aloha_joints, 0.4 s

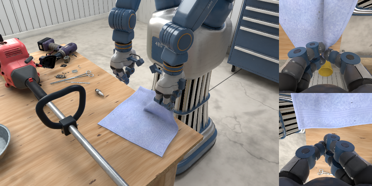R joints -41 73 -26 77 11 43 19, 502 88 113, 0 0 -100, 100 6 0, 0, tips 0 -6 115, 16 6 118, -17 5 118. L joints 19 46 2 97 -36 37 15, 489 303 113, 0 0 -100, -100 -6 0, 0, tips 0 8 111, 16 -10 114, -15 -10 114. Torso joints 183. Camera 939 651 556, -54 -60 -59, -74 67 1
[0.324, 0.804, 0.033, 1.685, -0.630, 0.642, 0.266, 0.00, 0.000, 0.008, 0.111, 0.016, -0.010, 0.114, -0.015, -0.010, 0.114, -0.721, 1.269, -0.449, 1.349, 0.185, 0.757, 0.327, 0.00, 0.000, -0.006, 0.115, 0.016, 0.006, 0.118, -0.017, 0.005, 0.118, 0.183]

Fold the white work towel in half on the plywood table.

[0.314, 0.781, -0.040, 1.809, -0.645, 0.523, 0.377, 0.00, 0.000, 0.002, 0.107, 0.015, -0.006, 0.112, -0.015, -0.005, 0.111, -0.721, 1.269, -0.449, 1.349, 0.185, 0.757, 0.327, 0.25, 0.000, -0.027, 0.117, 0.015, 0.026, 0.118, -0.015, 0.026, 0.118, 0.183]
